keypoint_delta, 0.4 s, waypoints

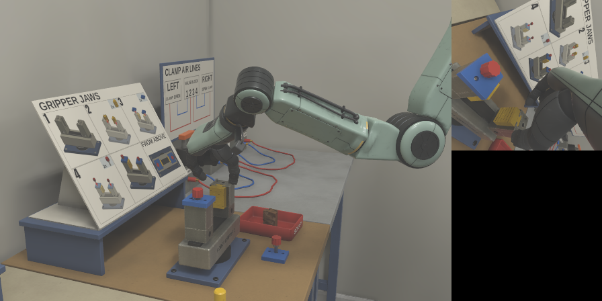R -18 309 982, 21 86 46, -92 2 39, 36, tips 20 18 149, 20 94 150, 8 53 83, -13 49 74. Base. Camera 498, 0 25 97, 100 -1 0

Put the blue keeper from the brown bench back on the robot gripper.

R566445544452534406459532399t500500500i500501500m500499506r500500504 B500500500
